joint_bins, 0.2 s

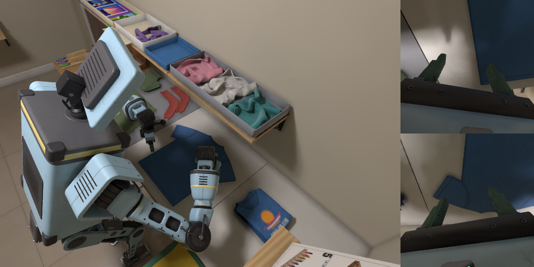R joints 60 49 -35 117 56 -93 25, 492 -271 868, 28 13 -95, -36 93 2, 80. L joints 86 28 -81 119 64 -98 63, 370 78 820, 0 0 -100, -42 -91 0, 81. Torso joints 418. Base. Camera 38 -690 1831, 44 49 -75, 77 -64 3

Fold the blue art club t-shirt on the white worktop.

130 127 127 123 134 135 108 175 134 111 119 127 129 127 118 174 127 128 128 128
